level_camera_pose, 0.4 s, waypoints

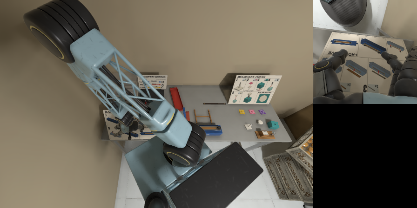R -176 900 338, 0 100 6, -100 0 -7, 100, tips 0 -63 176, 30 124 157, 0 60 178, -30 125 157. Base. Head -32 57. Camera 1097, 0 84 54, 100 0 0
R456725334500600506400500493100t500500500i500500500m500500500r500500500 B500500500 E500500

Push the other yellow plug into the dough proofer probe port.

R457757326500599511400500496100
